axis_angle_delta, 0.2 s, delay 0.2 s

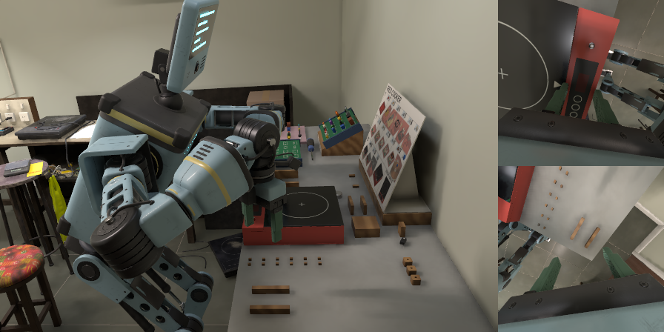R 408 -380 197, -1 0 -100, 70 -71 -1, 80. L 359 -47 87, -2 0 -100, -100 -1 2, 47. Base. Camera 482 -1143 673, -11 91 -39, 99 9 -7

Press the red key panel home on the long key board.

left position: 0.0 0.1 -0.1; rotation: -0.01 0.42 0.91 0.1; gripper: 2.8
